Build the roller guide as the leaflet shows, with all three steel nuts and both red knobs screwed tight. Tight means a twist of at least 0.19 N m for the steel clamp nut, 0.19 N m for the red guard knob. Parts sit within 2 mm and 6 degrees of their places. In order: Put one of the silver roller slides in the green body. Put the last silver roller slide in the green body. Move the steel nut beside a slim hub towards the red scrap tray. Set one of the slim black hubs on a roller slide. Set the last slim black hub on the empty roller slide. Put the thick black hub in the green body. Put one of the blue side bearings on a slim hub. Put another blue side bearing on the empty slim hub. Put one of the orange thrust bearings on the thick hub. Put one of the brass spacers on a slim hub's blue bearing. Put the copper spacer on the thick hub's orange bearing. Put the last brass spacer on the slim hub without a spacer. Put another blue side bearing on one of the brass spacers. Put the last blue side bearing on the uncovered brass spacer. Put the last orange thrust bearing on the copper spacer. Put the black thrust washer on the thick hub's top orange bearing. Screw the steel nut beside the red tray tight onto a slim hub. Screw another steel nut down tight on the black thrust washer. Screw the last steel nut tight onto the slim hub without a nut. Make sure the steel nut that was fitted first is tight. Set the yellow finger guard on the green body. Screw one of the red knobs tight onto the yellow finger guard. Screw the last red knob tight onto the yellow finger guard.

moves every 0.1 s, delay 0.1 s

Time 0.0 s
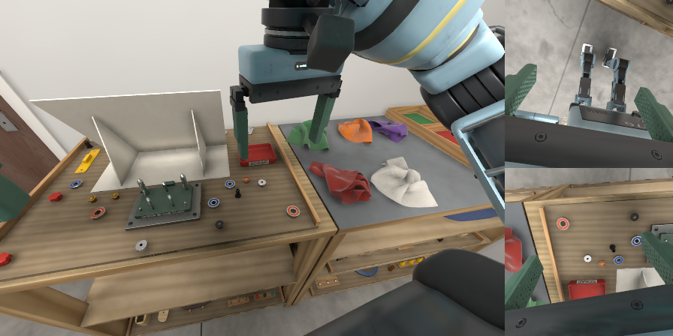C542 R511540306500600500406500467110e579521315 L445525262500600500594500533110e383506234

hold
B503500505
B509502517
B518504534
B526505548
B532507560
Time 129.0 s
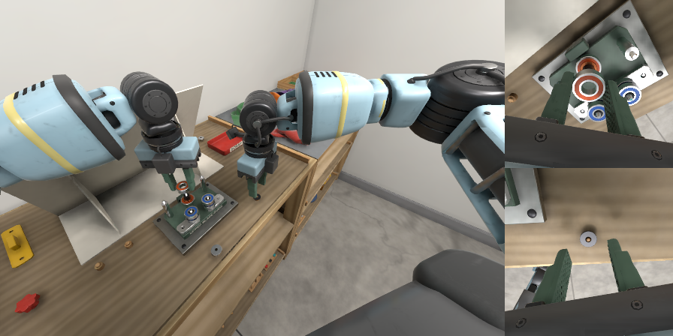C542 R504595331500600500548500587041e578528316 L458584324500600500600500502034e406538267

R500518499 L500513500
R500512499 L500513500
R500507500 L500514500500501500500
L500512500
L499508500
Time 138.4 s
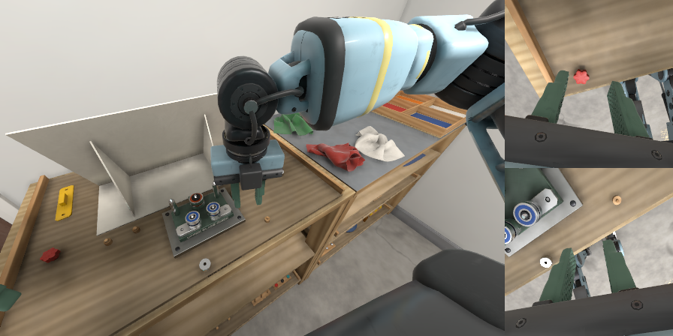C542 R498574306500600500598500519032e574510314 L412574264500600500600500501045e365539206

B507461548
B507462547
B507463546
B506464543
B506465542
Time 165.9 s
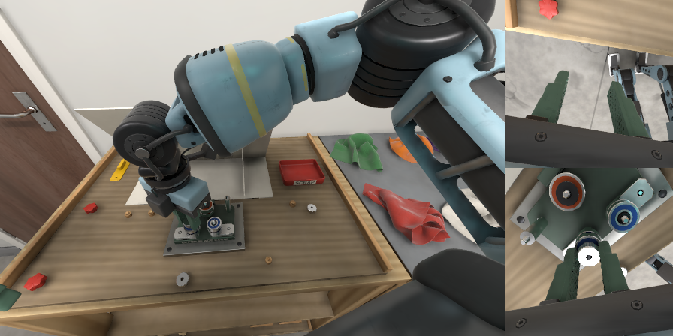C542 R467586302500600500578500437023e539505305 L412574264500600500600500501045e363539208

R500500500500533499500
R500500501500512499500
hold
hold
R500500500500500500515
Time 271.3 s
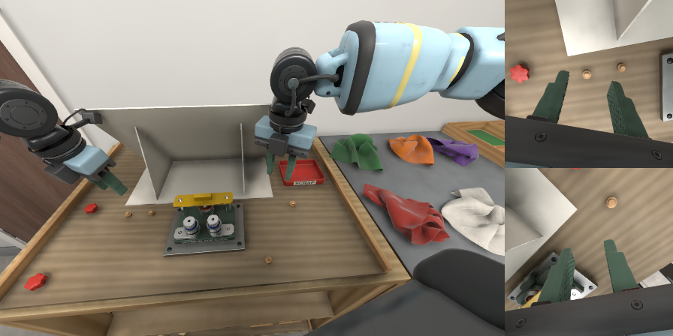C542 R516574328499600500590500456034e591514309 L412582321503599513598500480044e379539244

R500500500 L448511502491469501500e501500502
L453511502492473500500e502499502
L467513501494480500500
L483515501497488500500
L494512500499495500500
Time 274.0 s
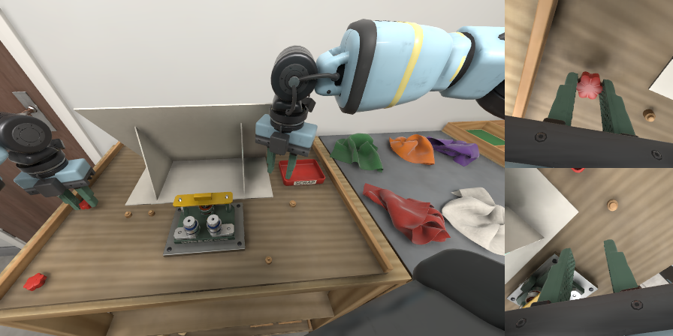C542 R517574328500600500590500456034e591514309 L393593321500600500595500531026e380542245

L543469495500476500500e506485507
L554474495500470500500e509486509
L558478495500467500500
L558480496500465499500
L558480495500464499500
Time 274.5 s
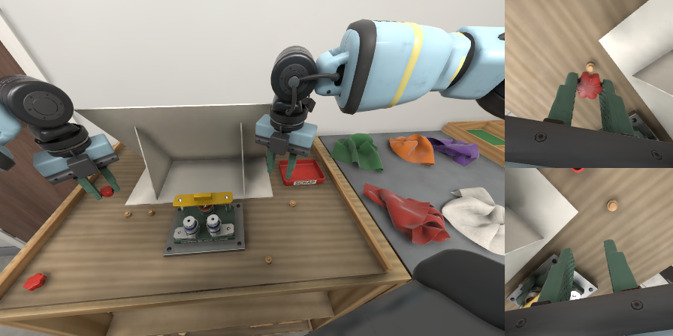C542 R517574328500600500590500456034e591514309 L421579319500600500564500577026e385535251

L555482495500464499500e520486517
L556482494500465499500
L556482494500466500500
L551484495500471500500
L543488496500478499500
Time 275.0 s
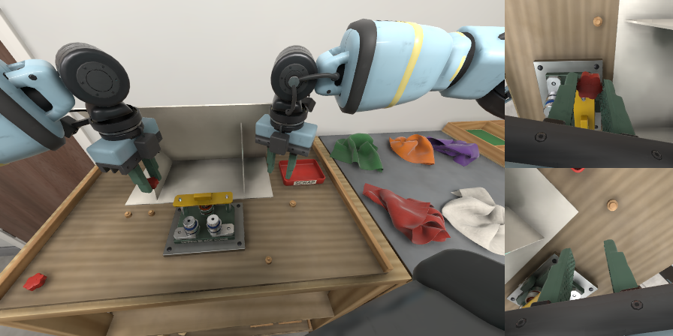C542 R516574328500600500590500456034e591514309 L451570316499600500506500600026e399528261

L525502498500486499500
L511513499500492500500e505503504
L503512499500496500500e501501501
L500505500
hold
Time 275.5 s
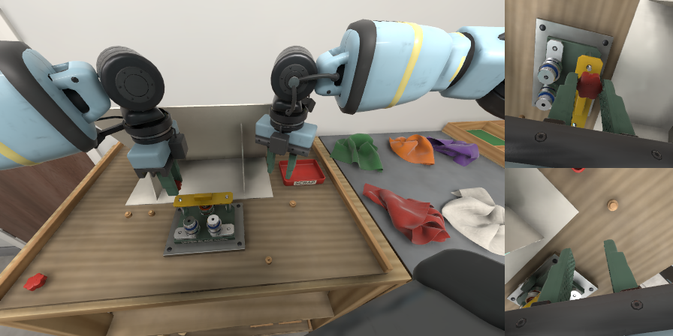C542 R517574328500600500590500456034e591514309 L459573315500600500491500600026e402528263

L500500500
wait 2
L500508500
L501515499
L500516499
L500512500
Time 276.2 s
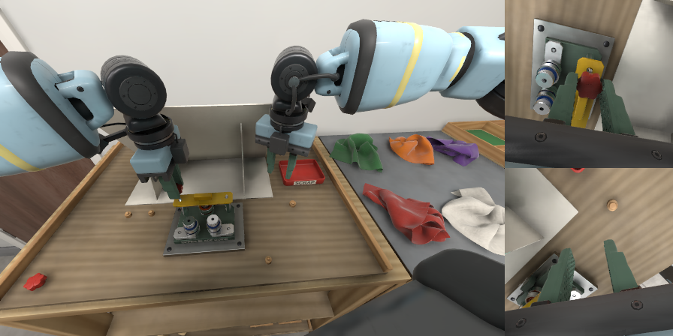C542 R517574328500600500590500456034e591514309 L459577315500600500492500600026e402530263

L500510500
L500507500
hold
L500501499
hold
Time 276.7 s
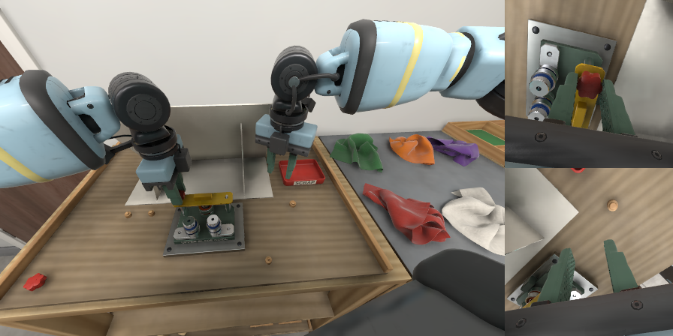C542 R517574328500600500590500456034e591514309 L459580315500600501492499600025e401532263

hold
L500501499500525500500
L500502499500550500500
L500502499500559500500e499503500
L499502499500559500500
L499502499500559500500
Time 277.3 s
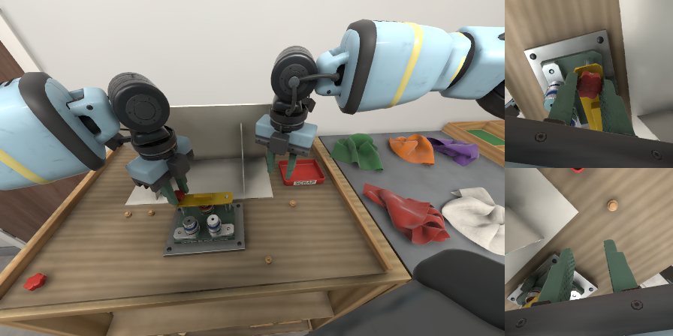C542 R517574328500600500590500456034e591514309 L459580315500600500557499582025e401534263

L499502499500559500500e499505500
L499502500500560500500
L499502500500559500500
L499502500500559500500e501502501
L499502500500559500500
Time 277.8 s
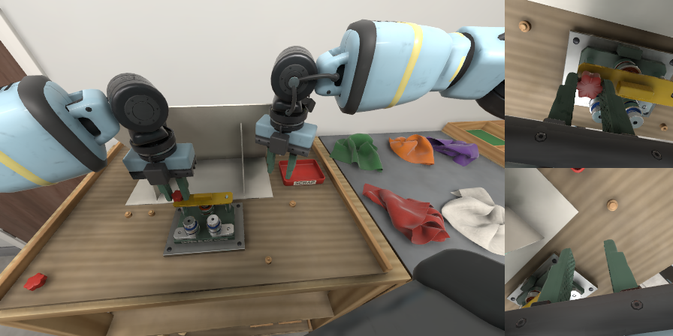C542 R516574328500600500590500456034e591514309 L458580315500600500599500485025e401536264

L499502500500558500500
L500502500500557500500
L500502501500556500500e501501501
L500502501500557500500
L500502501500558500500
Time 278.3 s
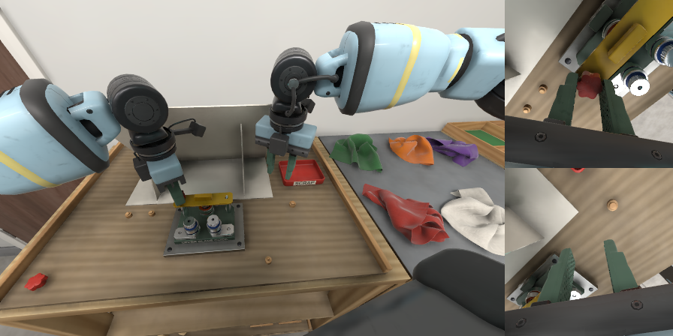C542 R516574328500600500590500456034e591514309 L458581315500600500534500406025e401537264

L500502500500559500500
L500502500500559500500e501501501
L500502500500560500500
L501500500500559500500
L501497500500558500500e503499502
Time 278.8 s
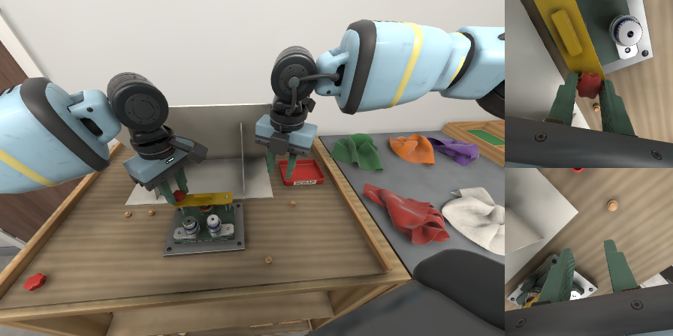C542 R516574328500600500590500456034e591514309 L458580315500600500431500428025e401539264

L500497500500539500500
L500497499500516500500
hold
hold
L500497499500499500514
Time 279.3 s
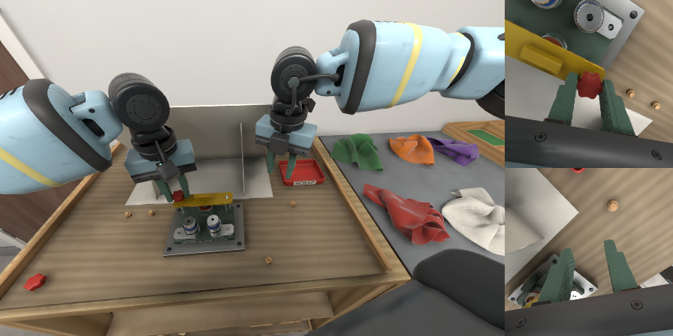C542 R516574328500600500590500456034e591514309 L458581315500600500406500467025e402539264

hold
hold
hold
L500500501500499500500
L500500500500481500500
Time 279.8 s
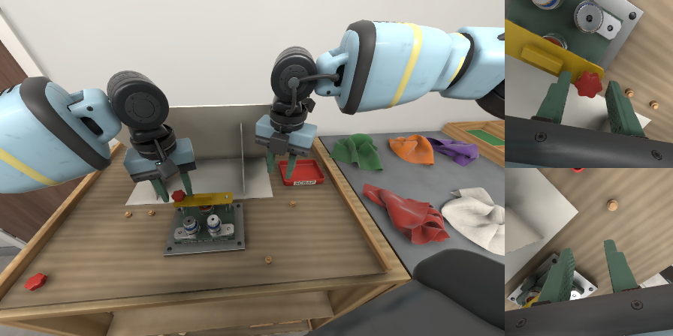C542 R516574328500600500590500456034e591514309 L458580315500600500406500466039e402539264

L500500500500457500500
L500501499500445500500e500497500
L500502499500443500500
L500502500500443500500
L501501500499443500500e501496500
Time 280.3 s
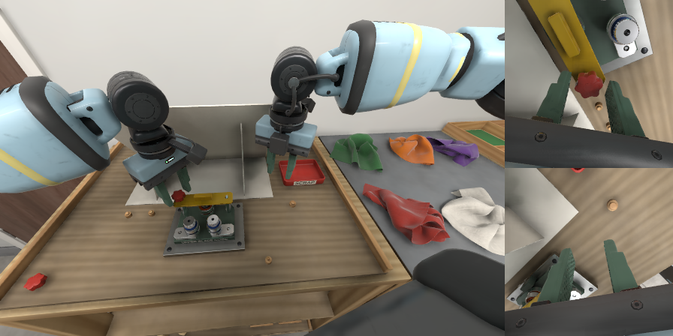C542 R516574328500600500590500456034e591514309 L458580315500600500464500407039e401538264

L501501500499443500500
L501500500500442500500
L500502499500442500500
L500500500500442500500e500496500
L500500500500443500500
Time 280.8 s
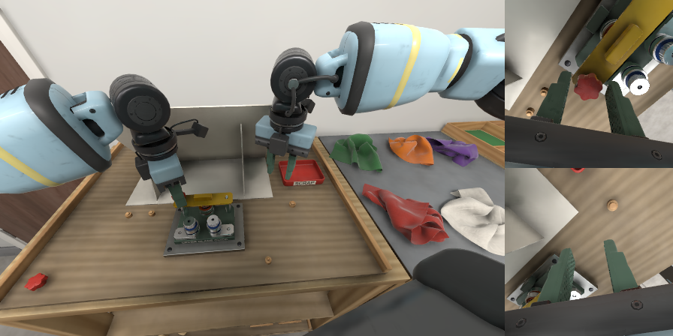C542 R516575328500600500590500456034e591514309 L458581315500600500566500425039e401537264

L500500500500443500500
L500500500500443500500e498496498
L499500500500443500500
L499499500500442500500
L500500500500442500500e501496500
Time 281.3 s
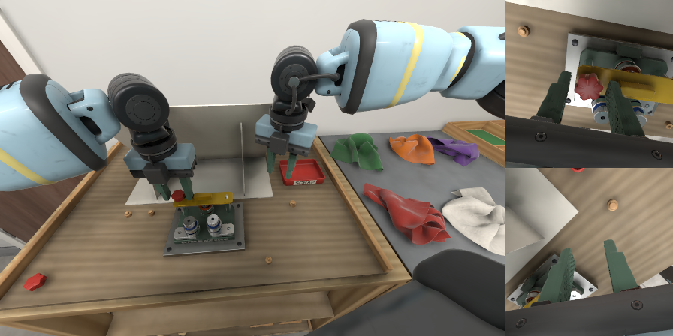C542 R517574328500600500590500456034e591514309 L458580315500600500597500524039e401535264

L500500500500442500500
L501500500500443500500
L500501500500443500500e500497500
L500500500500443500500
L500500500500442500500e500494499
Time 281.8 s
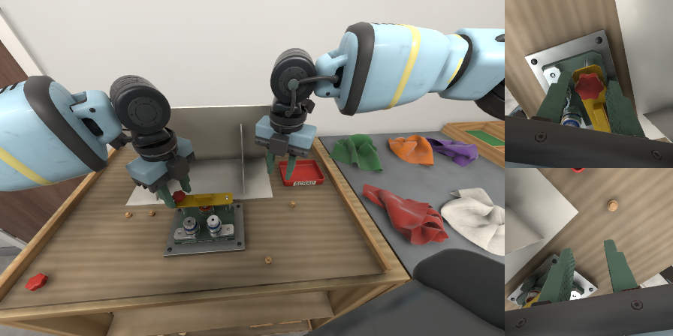C542 R517574328500600500590500456034e591514309 L458580315500600500525500597039e401533263

L500499500500443500500
L500500500500462500500
L500501500500485500500
hold
hold
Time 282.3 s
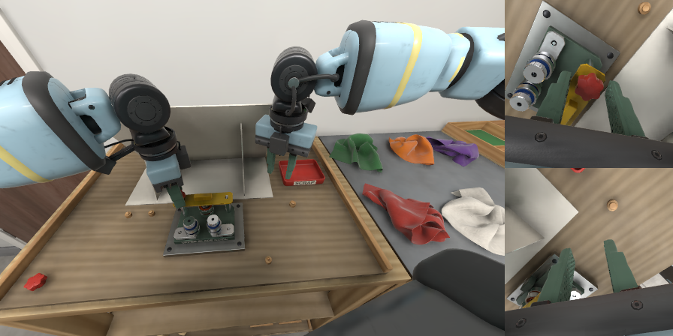C542 R517574328500600500590500456034e591514309 L458581315500600500458500591039e401532263

L500500500500501500460
hold
hold
hold
L500500500500501500500
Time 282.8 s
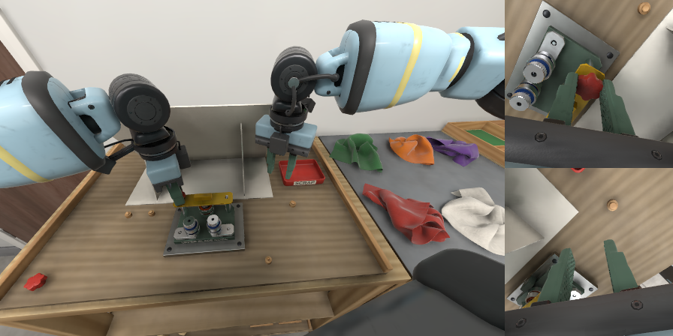C542 R516574328500600500590500456034e591514309 L458581315500600500459500591026e401532263

L500500500500519500500
L500500500500543500500e501501501
L500500500500555500500
L500500500500557500500
L500500500500557500500e499504500
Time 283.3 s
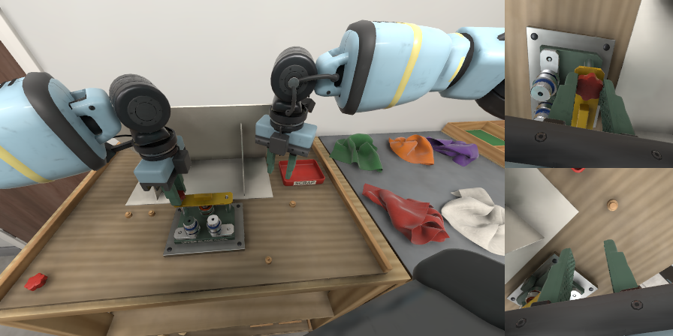C542 R516574328500600500590500456034e591514309 L458581315500600500521500598025e401534264

L500500500500558500500
L500500500500557500500e500501500
L500500500500558499500
L500500500500558499500
L500500500500558500500
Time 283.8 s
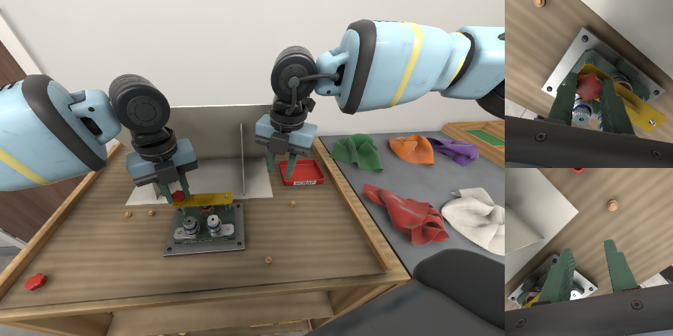C542 R516574328500600500590500456034e591514309 L458581315500600500596500527025e401536264

L501500500500558500500e501502501
L501500500500558500500
L500500500500558500500
L500500500500558500500e501502501
L500501500500558500500
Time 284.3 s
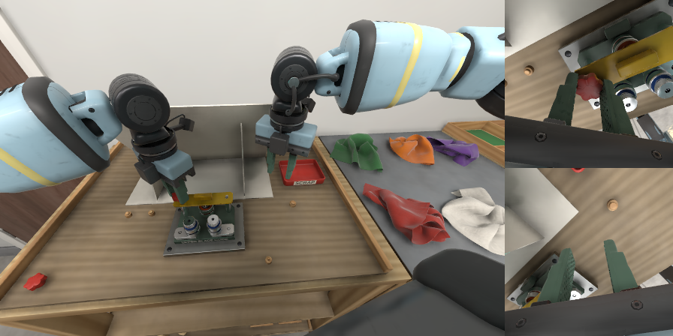C542 R516574328500600500590500456034e591514309 L458581315500600500568500427025e401537264

L500501500500557500500
L500501500500558500500e501501501
L500501500500559500500
L500500500500557500500
L500500500500557500500e500501500
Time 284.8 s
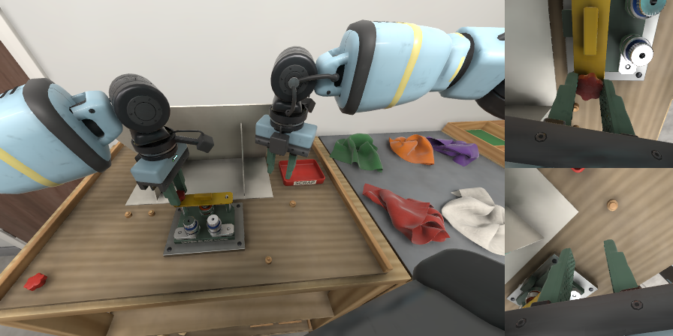C542 R516574328500600500590500456034e591514309 L458581315500600500466500406025e401539264

L500500500500557500500
L500500500500556500500
L499500500500539500500
L499500500500516500500
hold
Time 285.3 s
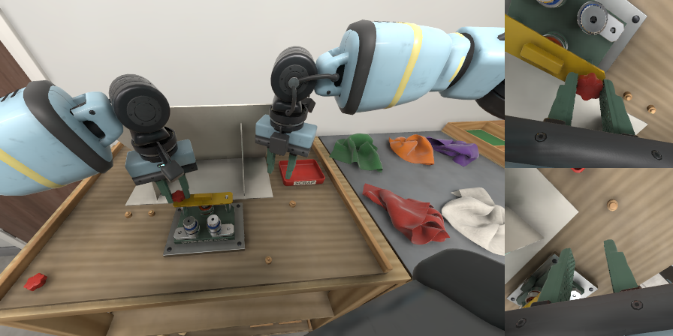C542 R516574328500600500590500456034e591514309 L458581315500600500406500466025e401540264

hold
L500500500500500500514
hold
hold
hold
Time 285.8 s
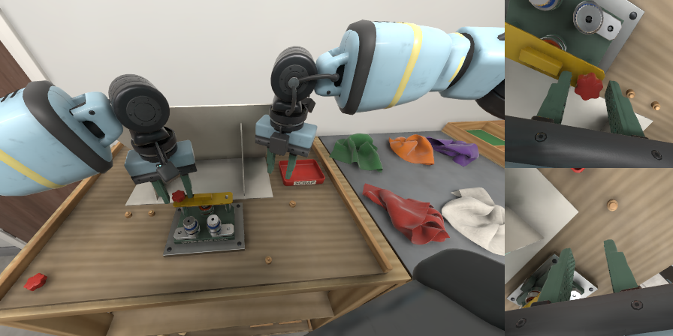C542 R516574328500600500590500456034e591514309 L458581315500600500406500467039e401540264

L500500500500491500500
L500500500500468500500e500496500
L500500500500450500500
L500500500500443500500
L500499500500442500500e499496499
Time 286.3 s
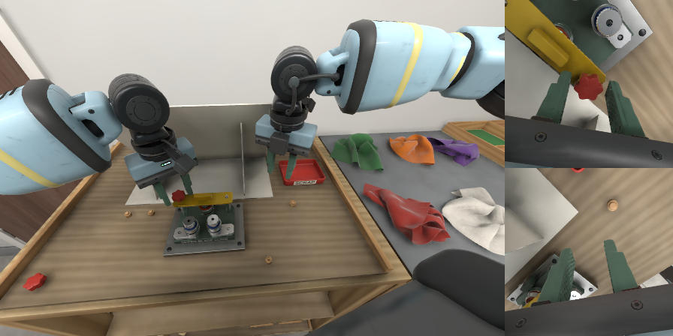C542 R517574328500600500590500456034e591514309 L458581315500600500435500424039e401539264

L500500500499442500500
L500500500500442500500
L500500500500442500500e499497499
L500500500500442500500
L500500500500442500500
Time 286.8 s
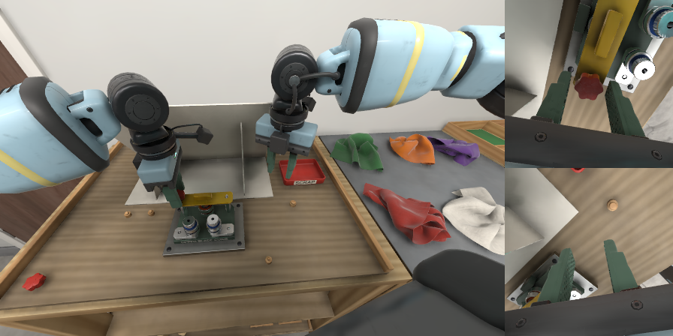C542 R517574328500600500590500456034e591513309 L458580315500600500538500407039e401536264

L501500500500443500500e501496500
L500500500500443500500
L500500500500442500500
L500501500500442500500e500498500
L500499501500442500500
